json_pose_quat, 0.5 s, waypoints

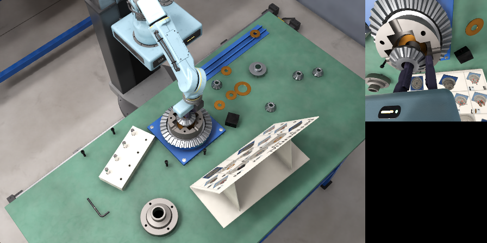R 564 -190 117, 0 0 -100, 0 100 0, 26. Base. Camera 1175 -712 1453, -39 30 -87, 66 75 -4
{"arm": {"position": [0.564, -0.190, 0.117], "rotation": [0.001, -0.002, 1.000, 0.000], "gripper": 0.026}, "base": [0.000, 0.000, 0.000]}

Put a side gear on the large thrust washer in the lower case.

{"arm": {"position": [0.565, -0.190, 0.108], "rotation": [0.000, -0.002, 1.000, 0.002], "gripper": 0.017}}
